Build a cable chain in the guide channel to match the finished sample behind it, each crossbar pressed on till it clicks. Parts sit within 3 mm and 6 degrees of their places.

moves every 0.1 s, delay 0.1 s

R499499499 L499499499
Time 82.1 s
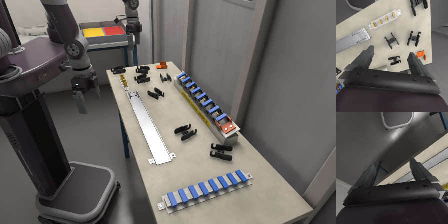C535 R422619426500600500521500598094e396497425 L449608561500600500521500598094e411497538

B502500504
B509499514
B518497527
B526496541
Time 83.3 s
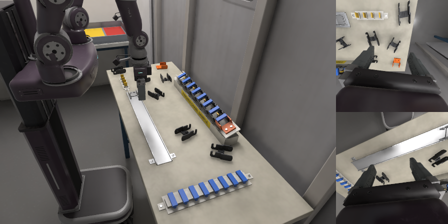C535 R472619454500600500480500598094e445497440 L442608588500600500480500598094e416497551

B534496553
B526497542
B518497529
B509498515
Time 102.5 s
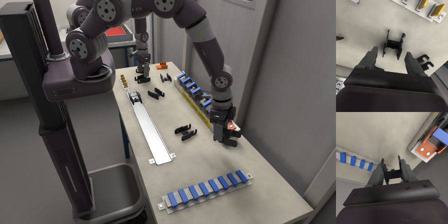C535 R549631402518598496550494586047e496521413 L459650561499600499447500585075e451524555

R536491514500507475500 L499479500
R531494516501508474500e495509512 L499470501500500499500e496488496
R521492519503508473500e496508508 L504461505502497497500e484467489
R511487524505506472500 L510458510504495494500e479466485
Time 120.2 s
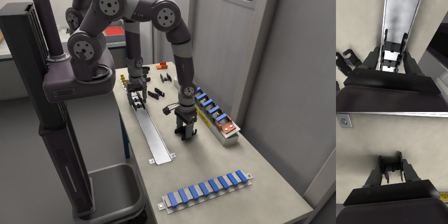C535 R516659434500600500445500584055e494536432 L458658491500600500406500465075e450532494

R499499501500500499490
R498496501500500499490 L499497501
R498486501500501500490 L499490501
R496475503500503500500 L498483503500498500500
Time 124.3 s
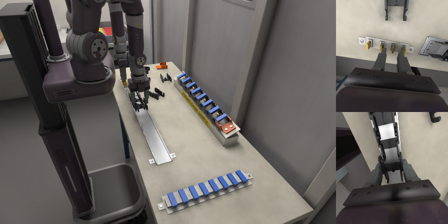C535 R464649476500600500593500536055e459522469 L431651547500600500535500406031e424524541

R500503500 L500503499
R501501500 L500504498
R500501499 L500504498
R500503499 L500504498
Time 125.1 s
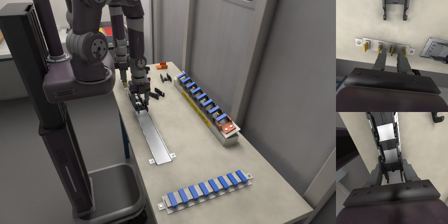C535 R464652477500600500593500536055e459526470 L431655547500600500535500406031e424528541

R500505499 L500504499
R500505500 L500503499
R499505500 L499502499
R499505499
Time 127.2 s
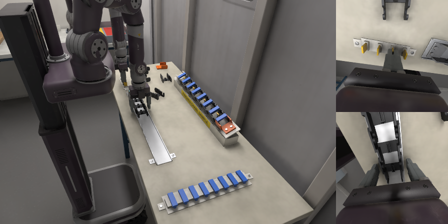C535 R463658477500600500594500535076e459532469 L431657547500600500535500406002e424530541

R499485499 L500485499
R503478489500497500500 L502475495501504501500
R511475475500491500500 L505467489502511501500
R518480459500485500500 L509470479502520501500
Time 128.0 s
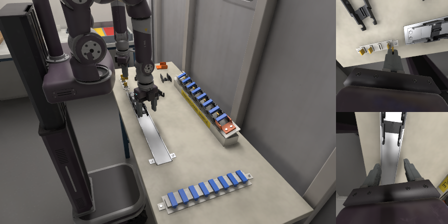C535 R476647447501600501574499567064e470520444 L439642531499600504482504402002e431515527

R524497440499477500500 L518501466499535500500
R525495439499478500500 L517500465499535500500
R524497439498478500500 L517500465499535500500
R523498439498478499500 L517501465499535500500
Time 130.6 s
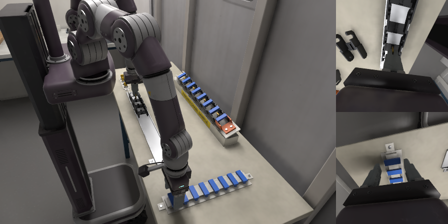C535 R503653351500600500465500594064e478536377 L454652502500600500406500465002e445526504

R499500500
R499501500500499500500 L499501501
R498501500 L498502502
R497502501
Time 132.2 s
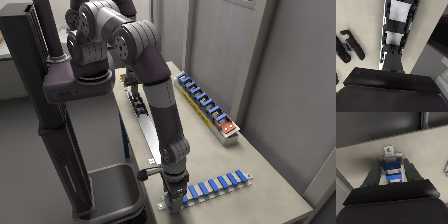C535 R502658351500600500464500593064e479540376 L454656502500600500406500465002e445529504

R499499501500499500460e498503503 L499500501499499500509e501501501
R499499501500500500460 L499499501500500500500
R499499501500500500490
R499498500500500500490
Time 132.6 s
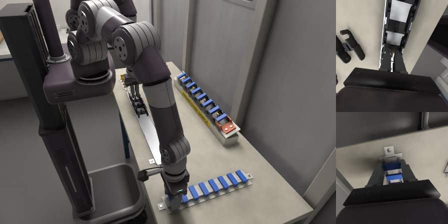C535 R502658351500600500464500593047e478540377 L454656502500600500407500464011e445529505

R499492501500500500490 L499495500
R499482501 L499486501
R495473511500497500500 L495480508501494499500
R490466526500493500500 L491479518502485498500
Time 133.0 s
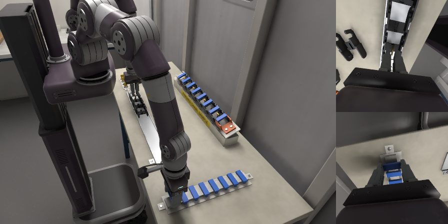C535 R501652353500600500462500592047e477534379 L453651503501600501408501461011e444524506

R484471543500488500500 L485484528502477499500
R480482557500484501500 L480491536501471500520
R478492564501483501500 L478497539501468500500
R478497564501482501500 L478500540501466500500
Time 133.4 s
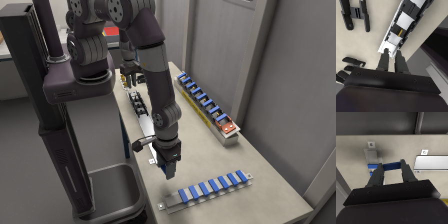C535 R495643372500600499446501584047e475523388 L447646515501600502426502433031e438520513

R478499564501482500500 L478501540501466500500
R478500564501482500500 L478500540501466500500
R477500564501481501500 L478499540501466500500
R476501565501481501500 L478499540501467501500
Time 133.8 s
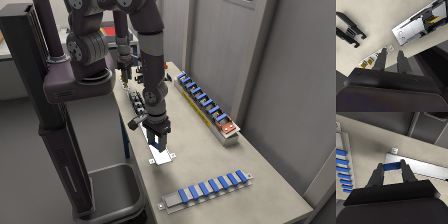C535 R486643399500600499426501567047e475517403 L439646532501600502468502405031e430520526

R475502566500482500500 L478500540501467501500
R476502565500482500500 L479501539501467501500
R479501563501482500500 L482502535501470500500
R479500562502481501500 L484504529501476500500
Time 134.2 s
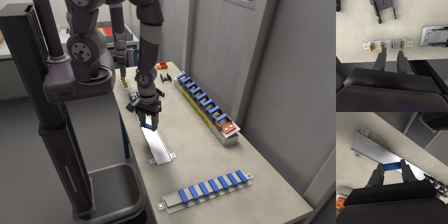C535 R476644431500600498409501541047e477517432 L430646551500600502521502402031e423520543

R478499562502481501500 L489509519500485500500
R479499561502482500500 L495514508499493500500
R479500561503482501500 L499512501499498500500
R478501562503482501500
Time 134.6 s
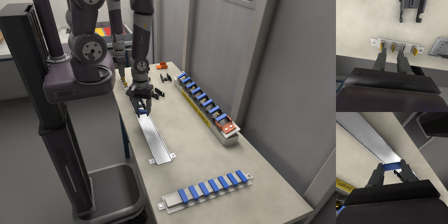C535 R468644454501600498402501518047e470517453 L427651556500600500535500406031e422524548

R479500561502482501500
R480500561501483501500
R481500562501483500500
R480501562500482500500
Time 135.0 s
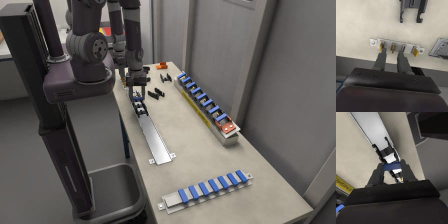C535 R460644481500600499400500491047e456517471 L427651556500600500535500406031e422525549

R479503558501483500500
R481506551501485501500
R487510536501489501500
R493514520501494501500
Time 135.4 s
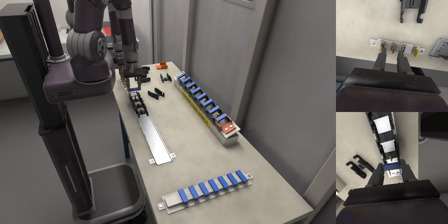C535 R452647506500600498406500467047e446524485 L427651556500600500535500406031e422525549

R497512508
R499505501501499500500
hold
hold
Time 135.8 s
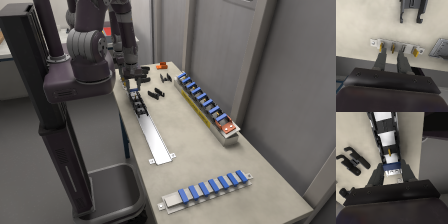C535 R451650509500600499407500464047e445527487 L427651556500600500535500406031e422525548

hold
hold
R500500499
R500500498 L500499497
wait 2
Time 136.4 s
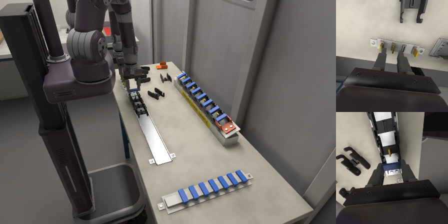C535 R451650509500600499407500464047e445527487 L427651555500600500535500406031e422525548

hold
L500500499
R500501499 L500502499
R501502498 L500504499
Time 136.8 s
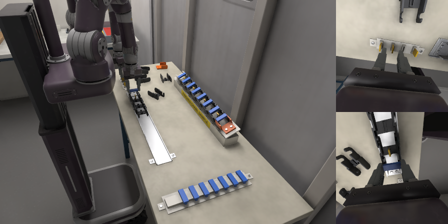C535 R451650508500600499407500464047e445527487 L427652555500600500535500406031e422525548

L500504499
R500501499 L501504499500501500500
R500502499 L501504499
R500502500 L500504499
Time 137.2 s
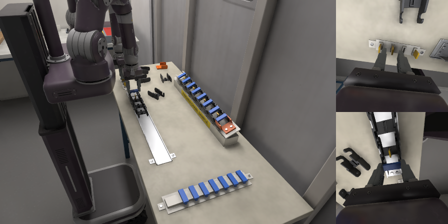C535 R451651508500600499407500465047e446528487 L428654555499600500534500406031e422527549

R500502500 L500503499
R499503499 L500503499
R500503499 L500504499
R500503499 L499504499
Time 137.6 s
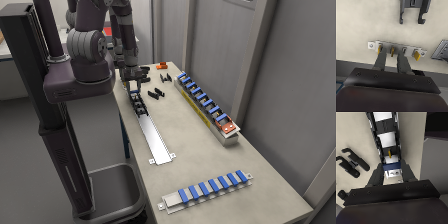C535 R452653508500600499407500464047e446529488 L428656555500600500534500406031e423530549

R500503499 L499503499
R500503499
R500503499
R500504500
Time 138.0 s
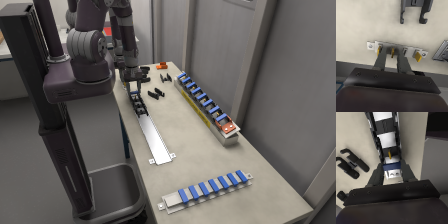C535 R452654508500600500407500464047e446530488 L428657555500600500534500406031e423531549

hold
R500500499
hold
hold
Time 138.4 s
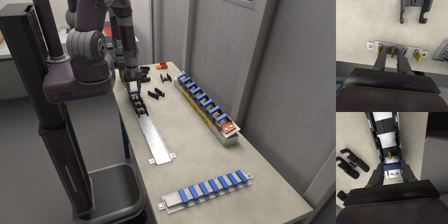C535 R452654508500600500407500464047e446530488 L428657555500600500534500406031e422531549

hold
hold
hold
R500500500500500500517 L500499499
L501499498500499500468
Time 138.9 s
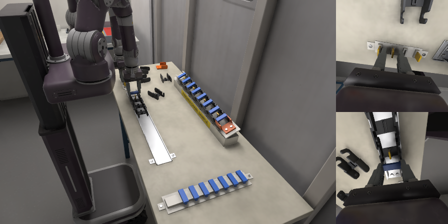C535 R452654508500600500407500464047e446530488 L428657555500600500534500406031e422531549

hold
hold
hold
R500497498
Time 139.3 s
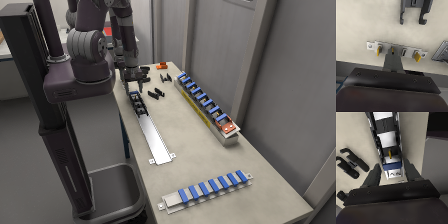C535 R452654509500600500407500464064e446530488 L428657555500600500535500406002e423530548

R501489494500501500500 L499499499
R502482491500502500500
R501486493500502500500
hold
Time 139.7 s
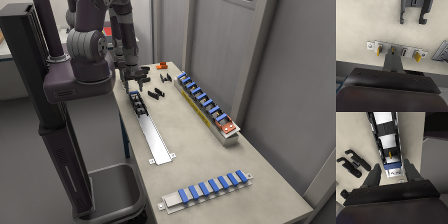C535 R452650507500600500406500466064e446526486 L428657555500600500535500406002e423530548

L500499499
hold
hold
hold
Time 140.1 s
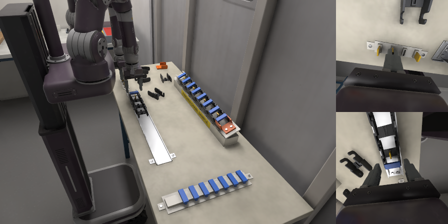C535 R452649506500600499406500467064e446525485 L428657555500600500535500406002e423530548

hold
hold
R504498490500502500500 L500496499
R512494469500509500500 L499487499
R520493449501514500500 L502476495501503500500
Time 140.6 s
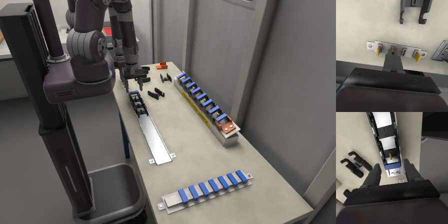C535 R453648505500600499405500468064e447525484 L428657555500600500535500406002e423530548

R522495440501517500500e522489469 L507468485502509501500
R523497438500518500500 L513468470502516502500
R524499439499517500500e518498454 L520479454501525501500e534478472
R524500440499517500500 L526491442500532500500e537490461
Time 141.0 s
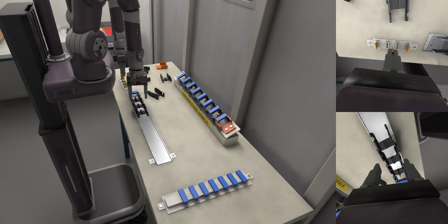C535 R462646482500600501400500491064e456520471 L431644549499600503523503403002e425518541

R524501439499518500500 L528497437499535499500e533496452
R524501439499518500500e516501449 L529498436499535498500e530498449
R524500441500517500500 L529498436498535498500e526498448
R524498441500517500500 L528498436497535498500
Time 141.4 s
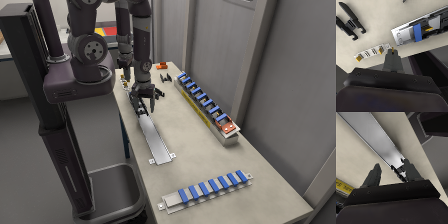C535 R472647455500600500401500517064e467520452 L443642523498600505473504404002e438515520

R525497441499518500500 L529498436497535499500
R525498444498517499500 L527499438497533500500
R522497451498514499500 L524500446497529501500
R519497456498513499500 L522501453497526501500
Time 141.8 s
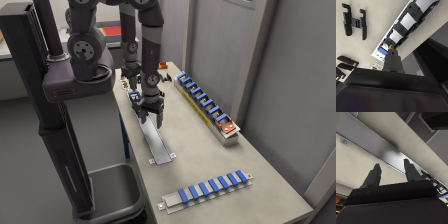C535 R481647430499600502409499542064e477520429 L454642496500600504430503429002e448515497

R518497458498513500500 L519504460497522501500
R519497457498513500500 L516511468497518500500
R518498457499512500500 L514516473498515500500
R518498459499512499500 L508515482499510500500
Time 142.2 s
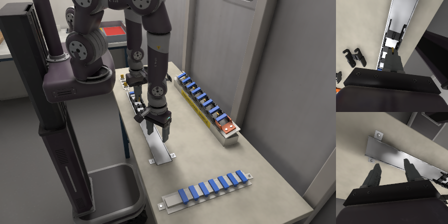C535 R490647409500600501420499560064e484520409 L463646478499600500409500459002e456520481

R517497461499511500500 L504512492500505499500
R516496463499511500500e510499471 L502511498
R516497463499511500500 L499510500
R516499462499511500500 L498505501
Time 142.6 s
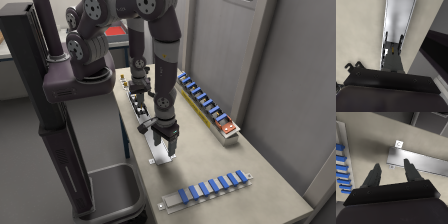C535 R496647394500600501430499572064e488520398 L464651474500600501406500465002e457524479

R516499461500511499500
R517499458500512499500
R519500451499515499500
R520503447499516500500
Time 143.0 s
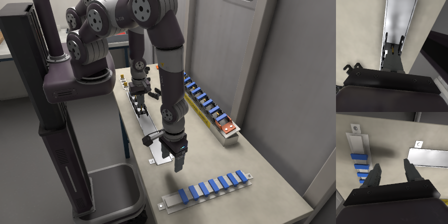C535 R504647375500600501446499584064e486524386 L464652474500600500406500465002e457526479

R518506452499514500500
R513510463499511500500
R507513479499506500500
R502513492499502499500
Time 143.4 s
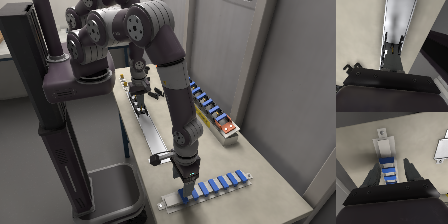C535 R510650357500600501462499593064e486531379 L465652474500600500406500465002e457526479

hold
hold
R499499500
hold
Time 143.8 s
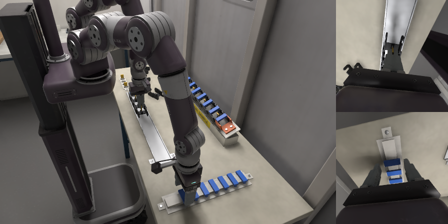C535 R511653355500600500464500593064e486535377 L464652474500600500406500465002e457526479

hold
hold
R498498502
hold
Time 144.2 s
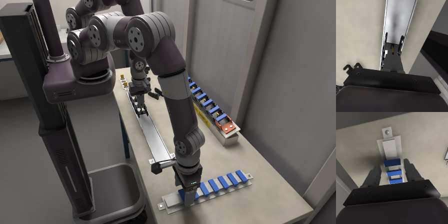C535 R511654354500600500464500593064e486535377 L464652474500600500406500465002e457526479

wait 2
R499499501
R499500501 L498501501
R499502501 L498503501
R499503501500501500500
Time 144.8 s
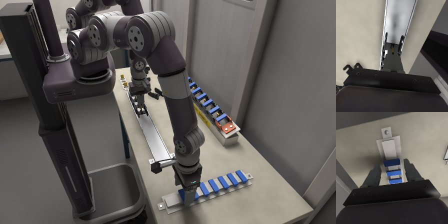C535 R511654355500600500464500593064e486535377 L464653474500600500406500465002e457526479

R499503501 L498501500
R499503500 L499501500
R499503500 L498503501
R499503500 L498504501
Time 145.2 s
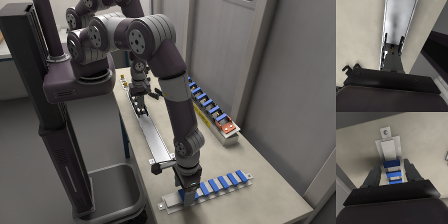C535 R511656355500600500465500594064e487537377 L464654474500600500406500465002e457528479

R499502501 L498503500
R499503501 L498503500
R499503501 L498503501
L498503501
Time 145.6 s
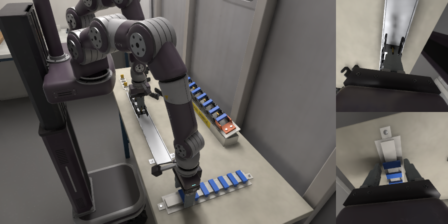C535 R511657355500600500465500594064e487538377 L464655474500600500406500465002e457529478

L499502501
hold
L498500501
hold
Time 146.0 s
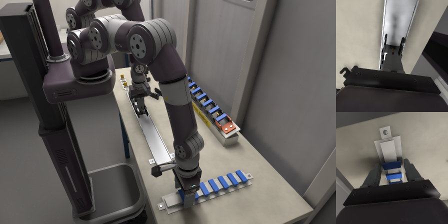C535 R511658355500600500465500594064e487538377 L464656474500600500406500465002e457530479

hold
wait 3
R499499501500500500460 L499500501500500500514
R499499501500500500460 L499500501500500500509
R499499500500500500460
